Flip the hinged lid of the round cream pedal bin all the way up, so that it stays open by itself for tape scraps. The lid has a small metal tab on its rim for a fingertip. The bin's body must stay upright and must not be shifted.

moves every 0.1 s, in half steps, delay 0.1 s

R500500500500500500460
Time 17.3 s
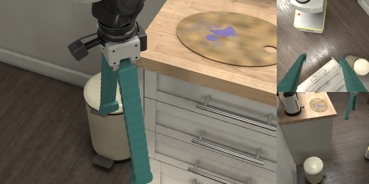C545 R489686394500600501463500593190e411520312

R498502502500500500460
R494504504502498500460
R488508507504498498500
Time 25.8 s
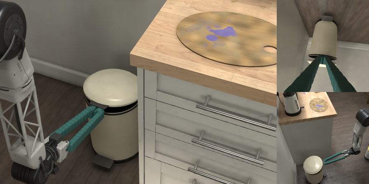C545 R456795518538534586408501540000e417630432

R507454510
R505450512
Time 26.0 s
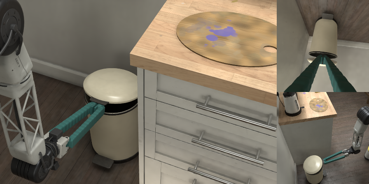C545 R457790519538534586408501540000e417625430

R505454514
R505454516
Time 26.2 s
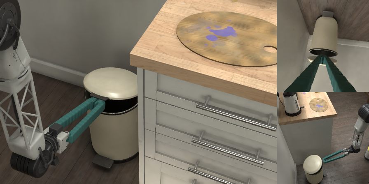C545 R457785520538534586408501540000e416620428

R507456516
R507456518
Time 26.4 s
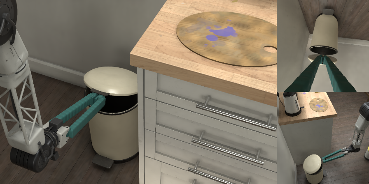C545 R458781522538534586408501540000e416616426

R507460520
R509462520
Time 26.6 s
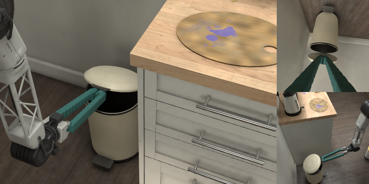C545 R459777524538534586408501540000e415612424

R509464520
R509468518
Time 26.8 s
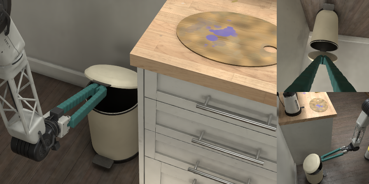C545 R460773526538534586408501540000e415608423

R509470518
R507474516
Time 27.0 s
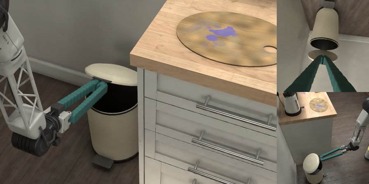C545 R461770528538534586408501540000e415606421

R505480512
R505484510
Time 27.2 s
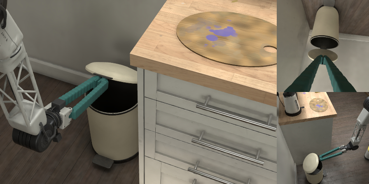C545 R461768529538534586408501540000e415604420

R502488508
R502492504
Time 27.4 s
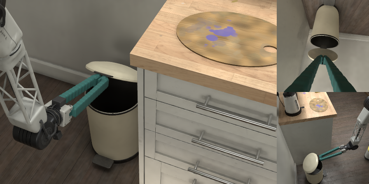C545 R461767530538534586408501540000e415603420

R500496502502500500500
hold
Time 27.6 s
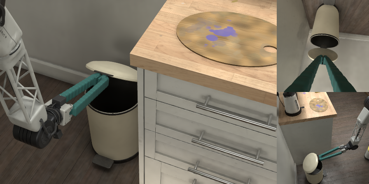C545 R462766530538534586408500540000e415603420

R500500500
hold
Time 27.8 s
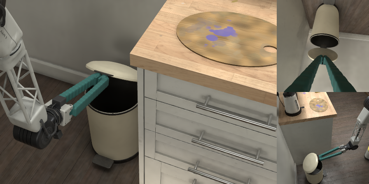C545 R462766530538533586408500540000e415603420

hold
R502496500
R502494502
R504490506
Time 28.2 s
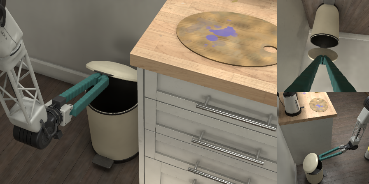C545 R462766530538533586408500540000e415603420

R505488510
R507482514
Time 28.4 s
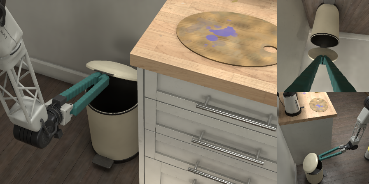C545 R462765531538533586408500540000e415602419

R507480518
R509478520
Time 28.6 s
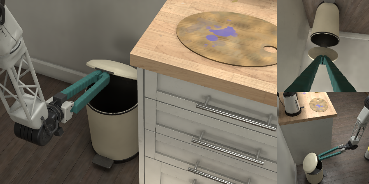C545 R463764532538533586408500540000e415601419

R509478522
R511476525
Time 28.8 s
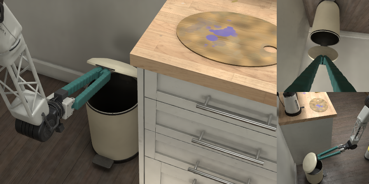C545 R464761535538533586408500540000e415599417

R512474527
R514474529
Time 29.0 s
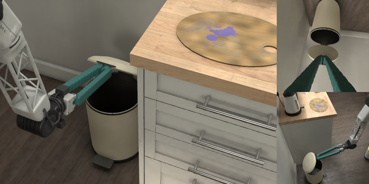C545 R465758538538533586408500540000e415598416

R514474531
R516476535
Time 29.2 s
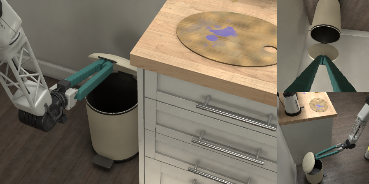C545 R466756541538533586408500540000e415596415

R514476535
R516478537
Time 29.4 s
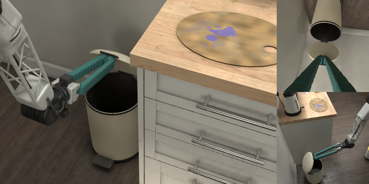C545 R468753545538533586408500540000e415595415

R516478539
R518478541
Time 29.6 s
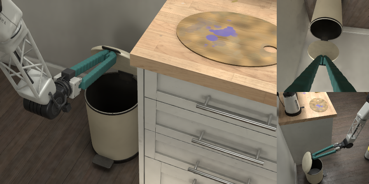C545 R470751549538533586408500540000e416595414

R518480541
R518482541
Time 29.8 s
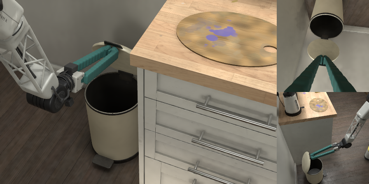C545 R472749553538533586408500540000e416595414

R516486539
R516488535
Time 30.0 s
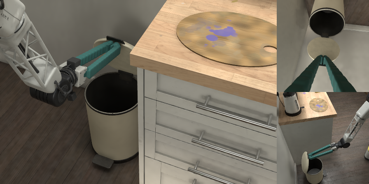C545 R474747558538533586408500540000e416595414

R516490535
R516492533
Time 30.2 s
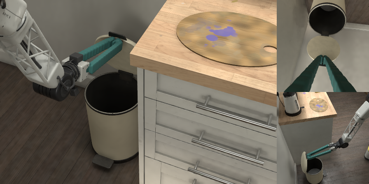C545 R475746561538533586408500540000e417596415

R516496531
R514496527
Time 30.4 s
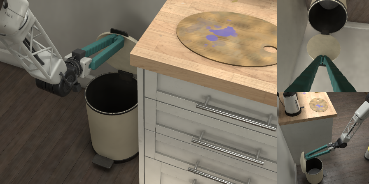C545 R477746565538533586408500540000e417597415

R511496523
R509494520
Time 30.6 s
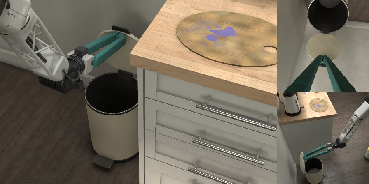C545 R478746568538533586408500540000e418598416

R507498516
R505498512
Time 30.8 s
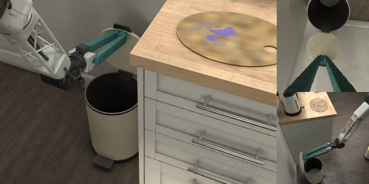C545 R479745570538533586408500540000e418599416

R504498508
hold
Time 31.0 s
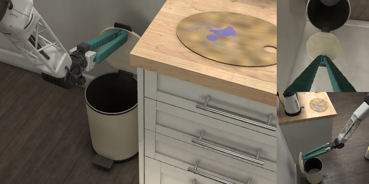C545 R479745571538533586408500540000e418599417

hold
hold
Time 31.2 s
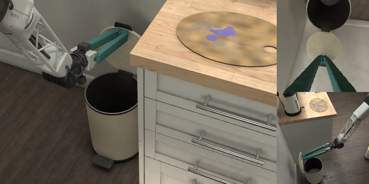C545 R480745571538533586408500540000e418599417

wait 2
R502498504
R504498508
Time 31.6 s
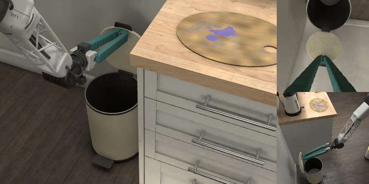C545 R480745572538533586408500540000e418600417

R505498510
R504498508
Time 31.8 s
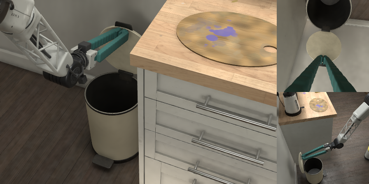C545 R480745573538533586408500540000e419600417

R504498508
R505496510
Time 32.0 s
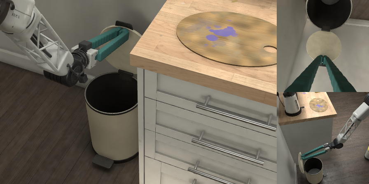C545 R481745574538533586408500540000e419600417

R505496510
R507498510
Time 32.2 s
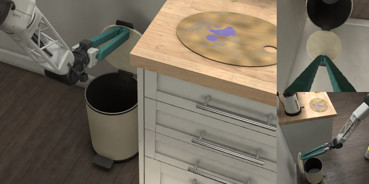C545 R481744575538533586408500540000e419601417

R507498510
R506498508
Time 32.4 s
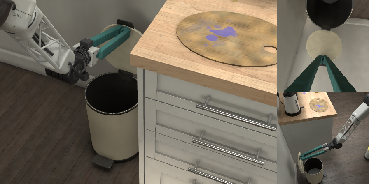C545 R482745576538533586408500540000e419601417

R504496508
R505498510
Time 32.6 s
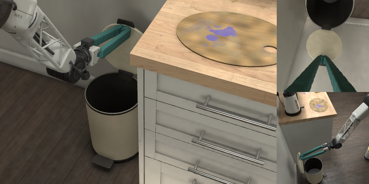C545 R483744577538533586408500540000e419602417

R503498510
R502498508
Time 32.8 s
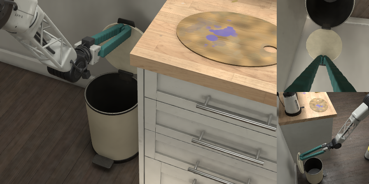C545 R483744578538533586408500540000e420602418

R504498508
R505498510
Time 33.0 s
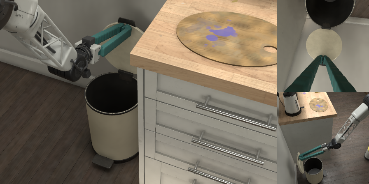C545 R483744578538533586408500540000e420602418

R500498498
hold
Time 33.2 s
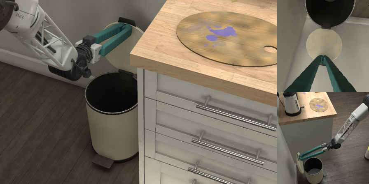C545 R483744579538533586408500540000e420603418

hold
hold
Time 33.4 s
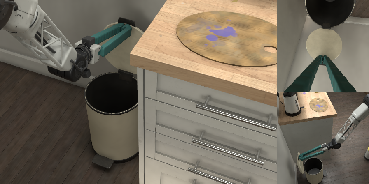C545 R483744578538533586408500540000e420602418

R500498500
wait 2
R502500502
R504498506
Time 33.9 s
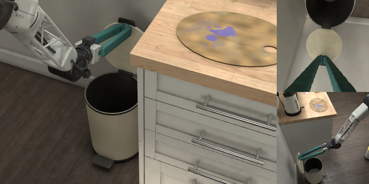C545 R483744578538533586408500540000e420602418

R500498500
R500498498
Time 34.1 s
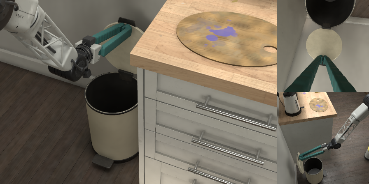C545 R483744578538533586408500540000e420602418

hold
hold
